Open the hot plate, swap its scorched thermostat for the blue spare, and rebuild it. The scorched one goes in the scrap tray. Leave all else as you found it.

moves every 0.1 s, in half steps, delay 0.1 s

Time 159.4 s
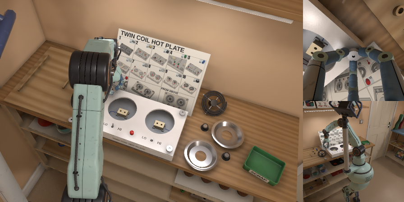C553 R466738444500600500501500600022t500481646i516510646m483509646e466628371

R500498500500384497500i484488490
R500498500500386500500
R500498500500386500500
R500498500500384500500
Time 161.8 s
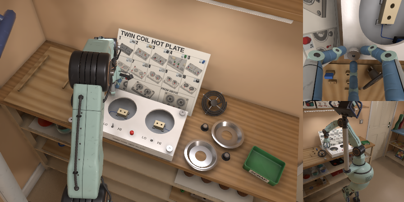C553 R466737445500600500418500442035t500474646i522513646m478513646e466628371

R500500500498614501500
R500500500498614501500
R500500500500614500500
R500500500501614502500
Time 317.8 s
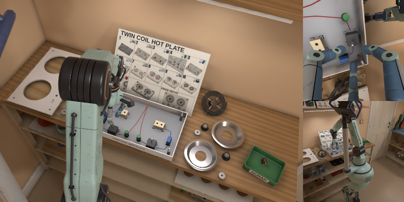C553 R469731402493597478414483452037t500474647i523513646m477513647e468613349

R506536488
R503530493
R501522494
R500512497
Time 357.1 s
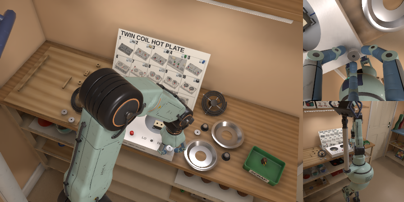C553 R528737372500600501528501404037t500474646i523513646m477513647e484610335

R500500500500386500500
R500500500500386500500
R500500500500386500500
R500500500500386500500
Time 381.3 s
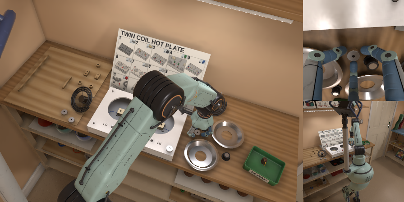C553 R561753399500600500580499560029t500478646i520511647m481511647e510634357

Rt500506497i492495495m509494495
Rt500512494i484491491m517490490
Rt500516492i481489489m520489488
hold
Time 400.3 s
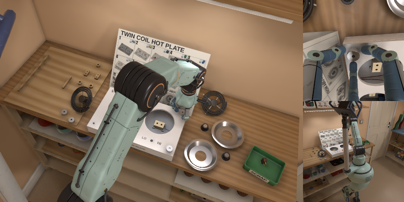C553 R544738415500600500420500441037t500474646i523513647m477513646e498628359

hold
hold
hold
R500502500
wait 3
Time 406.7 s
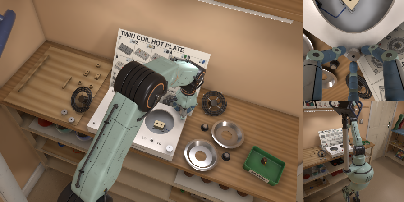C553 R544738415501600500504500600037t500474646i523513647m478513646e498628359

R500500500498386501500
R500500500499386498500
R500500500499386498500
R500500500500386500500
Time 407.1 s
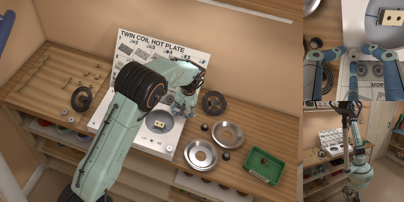C553 R544738415500600500426500567037t500474646i523513647m478513646e498628359

R500500500500386500500
R500500500499386498500
R500500500499388498500
R500500500500394500500
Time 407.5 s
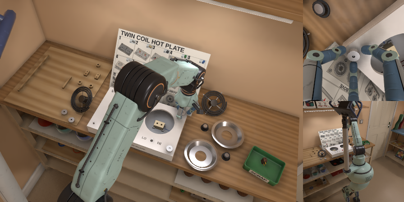C553 R544738415500600500401500487037t500474646i523513647m478513646e498628359

R500500500500432500500
hold
R500500500500496500500
hold
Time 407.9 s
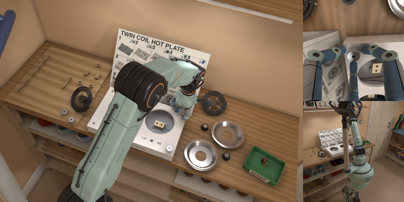C553 R544738415500600500420500440037t500474646i523513647m478513646e498628359

hold
R500502500500506500500t500505500i495497500m505497500
R500502500500510500500t500511500i489494500m510494500
R500500500500514500500t500511500i489494500m510494500
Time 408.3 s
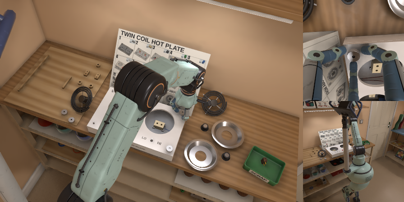C553 R544738415500600500419500442032t500476646i521512647m479512647e498628359

R500500500500524500500t500501500i497498499m502499499
R500500500500558500500t500505497i492495495m508495495
R500502500501594502500t500510494i485492490m514491491
R500500500501612502500t500514493i481491489m518488489
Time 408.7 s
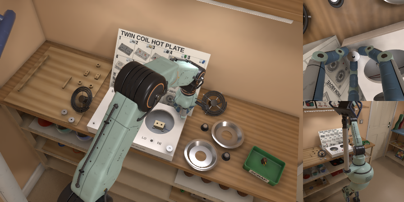C553 R544738415500600500404500472023t500480646i517509647m483510646e498628359

R500498500500616500500t500514493i480491489m518488489
R500498500500616500500
R500498500501616502500
R500498500501614502500
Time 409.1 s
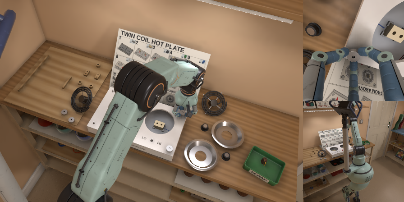C553 R544739415500600500417500556022t500481646i516509646m484510646e498628359

R500498500500616500500
R500498500500616500500
R500498500501616502500
R500498500501616502500
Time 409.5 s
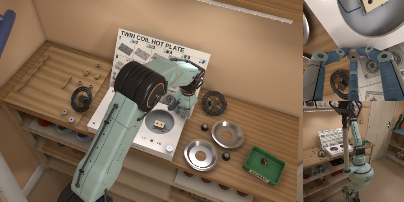C553 R544739415500600500489500599022t500481646i516509646m484510646e498628359

R500498500500616500500
R500498500500616500500
R502498499501616502500
R502498499501618502500
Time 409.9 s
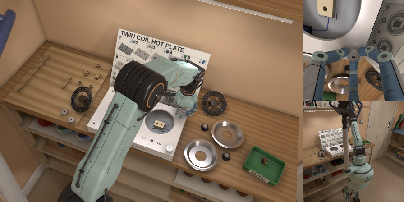C553 R544739415500600500570500572022t500481646i516509646m484510646e498628359

R500498500500614500500
R500498500500614500500
R502498499500616500500
R502498499500618500500
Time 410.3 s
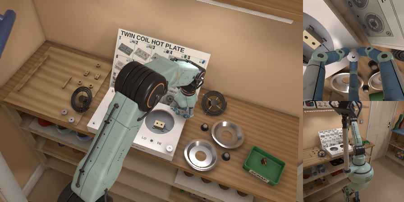C553 R544739415500600499600500492022t500481646i516509646m484510646e498628359

R500498500502614499500
R500498500502614499500
R500498500501616502500
R500498500501616502500
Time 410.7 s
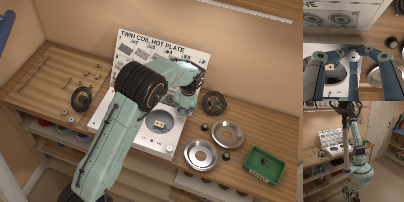C553 R544739415500600500558500418022t500481646i516509646m484509646e498628359

R500498500500614500500m518487489
R500498500500614500500
R500498500500608500500
R500498500500568500500
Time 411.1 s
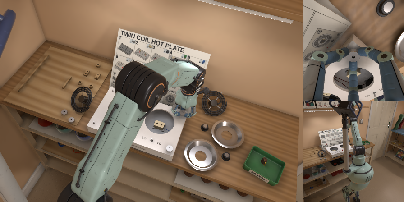C553 R544739415500600500475500403022t500481646i516509646m483509646e498628359

hold
hold
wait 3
R500496500
hold
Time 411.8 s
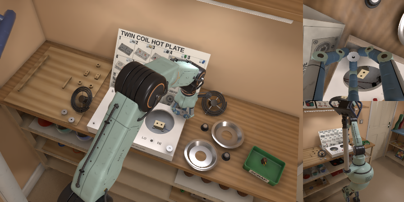C553 R544739415500600500457500410022t500481646i516509646m483509646e498628359

hold
R500496500500496500500t500511495i486493492m514491492
R500496500500490500500t500504499i495497498m505497498
R500496500500482500500t500499500i501500500m499501500
R500498500500468500500t500497500i503501500m498502500
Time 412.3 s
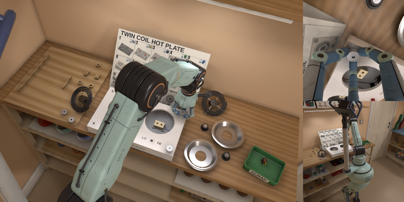C553 R544738415500600500462500408023t500481646i516510646m482509646e498628359

R500498500500434500500t500495500i504502500m496502500
R499500498500404500500t500494500i506503500m496503500
R500500500499390498500
R500500500499386498500
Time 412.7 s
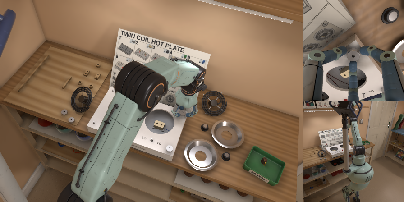C553 R544738415500600500516500401034t500475646i521512647m478512647e498628359

R500500500500386500500i501500500
R500500500500388500500
R500500500500386500500
R500502500500386500500
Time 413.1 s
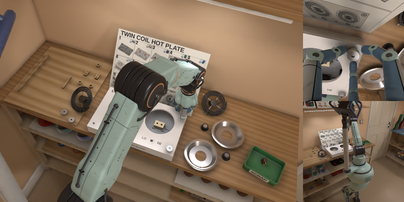C553 R544738415500600500586500448037t500474646i523513647m477513647e498628359

R500502500500386500500
R500500500500388500500
R500500500500386500500
R500500500499386498500
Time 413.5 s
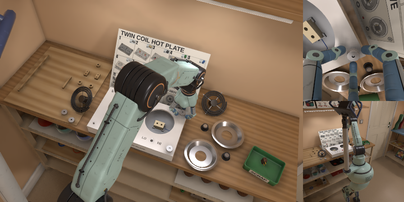C553 R544738415500600500595500531037t500474646i523513647m477513647e498628359

R500500500499388498500
R500500500500388500500
R500500500500386500500
R500500500499388498500
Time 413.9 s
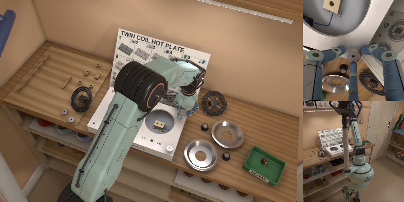C553 R544738415500600500538500593037t500474646i523513647m477513647e498628359

R500500500499388498500
R500500500500386500500
R500500500500386500500
R500500500499386498500
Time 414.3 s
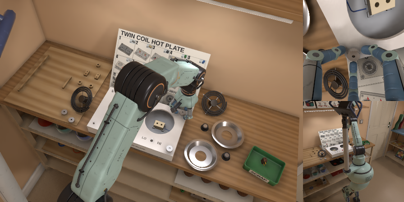C553 R544738415500600500454500589037t500474646i523513647m477513647e498628359

R500500500499388498500
R500500500499396498500
R500500500500434500500
R500500500500476500500
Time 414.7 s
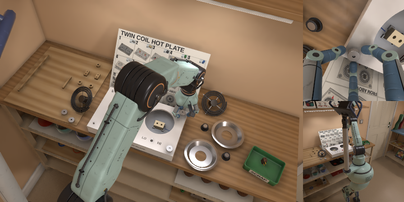C553 R544738415500600500405500530037t500474646i523513647m477513647e498628359

hold
hold
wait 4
R499502498
hold
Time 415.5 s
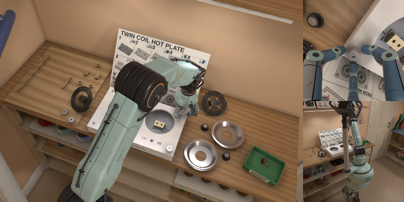C553 R544738415500600500403500526037t500474646i523513647m477513647e498628359

R500500500
hold
R500500500500502500500t500511500i490494500m511494500
R500498500500504500500
R500498500500510500500t500511500i490494500
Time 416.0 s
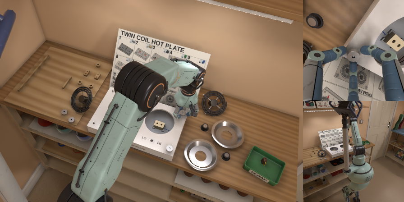C553 R544738415500600500404500527028t500479646i519511647m481511647e498628359

R500498500500514500500t500502498i495497497m506497496
R500500500500538500500t500508495i488493492m513492492
R500500500501580502500t500510494i485493490m515491490
R500498500501606502500i485494492m513491492
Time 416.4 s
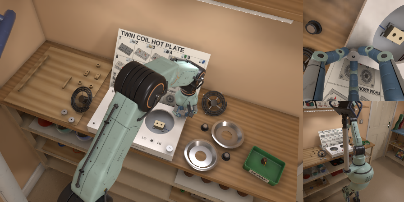C553 R544738415500600500413500549023t500481646i517508647m484510647e498628359

R500498500500612500500t500510495i485494492m513490492
R500498500500614500500t500512494i483493491m515489490
R500498500501616502500t500513493i481492489m517488489
R500498500501616502500t500514493i480492489m518488488
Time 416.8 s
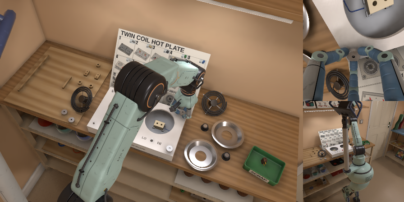C553 R544739415500600500480500598022t500481646i517508646m484510646e498628359

R500498500501614502500
R500496500500614500500m518487489
R500496500498616501500
R500498500501616502500
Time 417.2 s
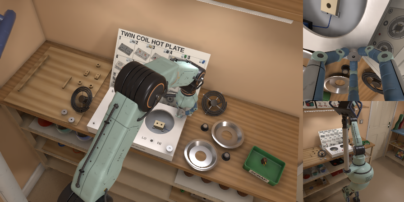C553 R544739415500600500563500578022t500481646i517509646m484509646e498628359

R502498499501614502500
R500496500500614500500
R500496500500616500500
R500496500500614500500
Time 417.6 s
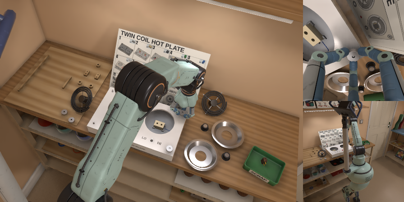C553 R544739415500600500600500503022t500481646i517509646m484509646e498628359

R500498500500616500500
R500498500500616500500
R500496500500616500500t500511495i483494492m514488491
R502496499502616499500t500509496i485497493m510488493
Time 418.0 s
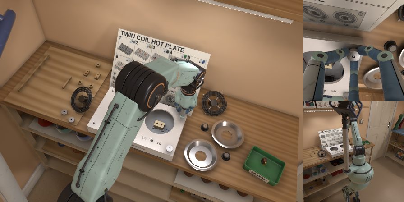C553 R544739415500600499567500425022t500481646i518507646m485511646e498628359

R502498499502616499500t500511495i482498492m511485491
R500498500501616502500t500513494i480498491m512482490
R497498500500616503500t500515493i480498491m513478488
R497498500498590501500m511475488
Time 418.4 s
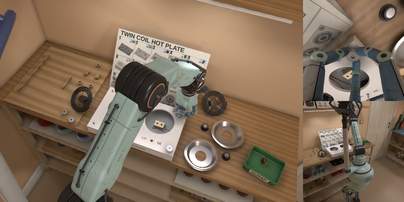C553 R545738415500600500485500401021t500481646i516506645m487515646e498628359

R497500502500544500500i481500491
Ri480502492m511474488
R497500502500502500500i480504492m510473488
hold
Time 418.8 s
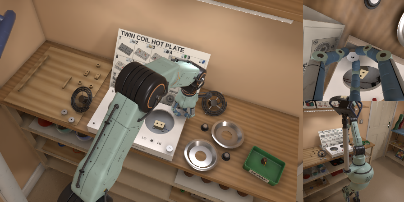C553 R545738415500600500457500410021t500481646i516504645m487515646e498628359

Rt500508497i491499497m506486495
Rt500499500i500499500m501500500
Rt500498500i503498500m498501500
Rt500496499i504499499m496502500
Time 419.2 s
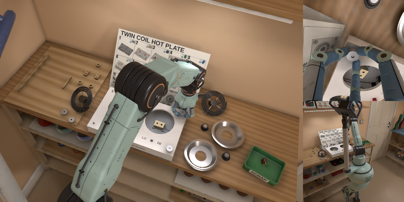C553 R544738415500600500457500410024t500479646i517506646m487516646e498628359

R497490502500498500500t500492500i508504500m490502500
R493472500500494500500i508507500m488502500
R471458501500480500500i507508501m491499501
R440450502500460500500i502505501
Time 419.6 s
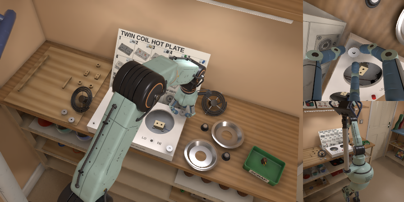C553 R543734415500600500460500408040t500472646i525511646m477517646e497626358

R409458504500440500500m499498500
R387480505500424500500
R379498506498416501500m500499500
R374506507498414501500
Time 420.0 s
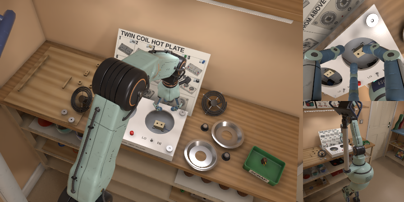C553 R522727416500600501508500400043t500471646i526514647m475515646e487619353

R374510507500414500500
R373512505500414500500
R373512505498414501500
R373510505500414503500t500499500
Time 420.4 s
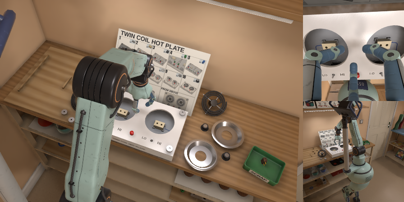C553 R494730417501600500567499426043t500471646i526514647m474515647e476615351

R371510507500414503500
R371512507500412503500
R374512507500414503500
R373512508500414503500
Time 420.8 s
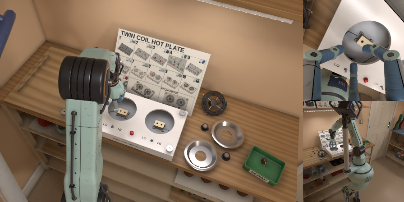C553 R467732419501600500599499483044t500470646i526514647m474515647e467614351

R374512507500414500500
R373514505500414500500
R373520505500414503500
R380526508500418503500
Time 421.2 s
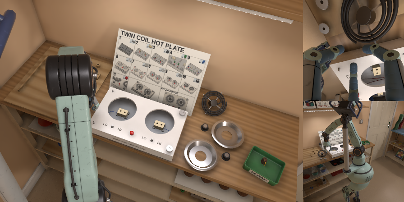C553 R439734420501600500588499547044t500470646i526514647m474515647e458616355

R397530505500432503500
R426528504500452503500
R458520503501472502500
R484510502501488502500
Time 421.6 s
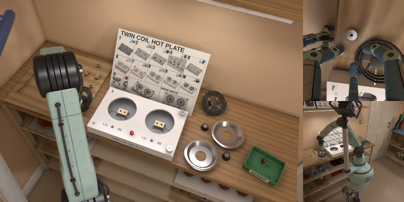C553 R420740421501600500559500581044t500470646i526514647m474515647e448621361

hold
hold
hold
R487512499
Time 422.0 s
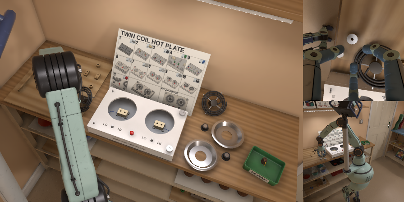C553 R419741421500600500556500583044t500470646i526514647m474515647e447621361

R474526499
R473536500
R477538499
R487532499
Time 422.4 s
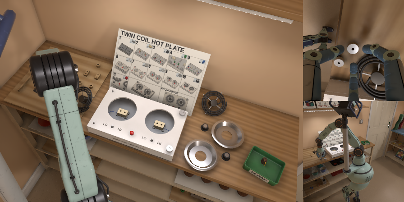C553 R414747421500600500556500583044t500470646i526514647m474515647e444624364

R496520501
R500510500
hold
hold
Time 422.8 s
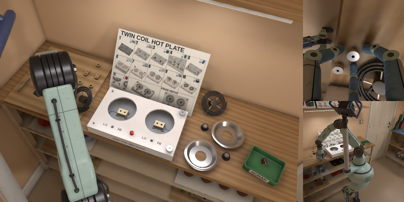C553 R413751421500600500556500583044t500470646i526514647m474515647e443627367

hold
Rt500511500i489494500m511494500
hold
Rt500512500i489494499m511493499
Rt500501500i497499499m503498499
